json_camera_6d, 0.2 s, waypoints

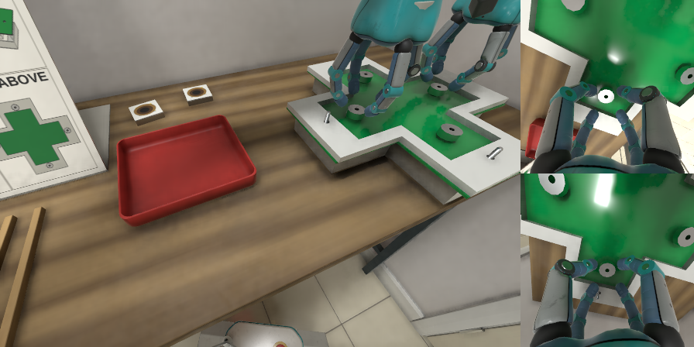R 302 -159 349, -1 64 76, 6 -76 64, 41, tips 0 -27 123, 28 0 123, 0 27 123, -27 0 123. L 144 -108 303, 0 65 76, 99 -8 7, 41, tips 0 27 123, 28 0 123, 0 -28 123, -28 0 123. Base. Head 5 49. Camera 241, 0 -65 -76
{"right": {"position": [0.302, -0.159, 0.349], "rotation": [-0.998, -0.051, 0.028, 0.057, -0.763, 0.644], "gripper": 0.041, "thumb": [0.000, -0.027, 0.123], "index": [0.028, 0.000, 0.123], "middle": [0.000, 0.027, 0.123], "ring": [-0.027, 0.000, 0.123]}, "left": {"position": [0.144, -0.108, 0.303], "rotation": [-0.110, -0.756, 0.645, 0.994, -0.084, 0.071], "gripper": 0.041, "thumb": [0.000, 0.027, 0.123], "index": [0.028, 0.000, 0.123], "middle": [0.000, -0.028, 0.123], "ring": [-0.028, 0.000, 0.123]}, "base": [0.000, 0.000, 0.000], "head": [0.093, 0.862]}

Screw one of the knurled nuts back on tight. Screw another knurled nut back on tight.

{"right": {"position": [0.302, -0.150, 0.360], "rotation": [-0.998, -0.050, 0.029, 0.057, -0.762, 0.645], "gripper": 0.041, "thumb": [0.000, -0.028, 0.123], "index": [0.028, 0.000, 0.123], "middle": [0.000, 0.027, 0.123], "ring": [-0.027, 0.000, 0.123]}, "left": {"position": [0.142, -0.098, 0.314], "rotation": [-0.110, -0.755, 0.646, 0.994, -0.084, 0.072], "gripper": 0.042, "thumb": [0.000, 0.027, 0.123], "index": [0.027, 0.000, 0.123], "middle": [0.000, -0.028, 0.123], "ring": [-0.028, 0.000, 0.123]}, "base": [0.000, 0.000, 0.000], "head": [0.092, 0.862]}
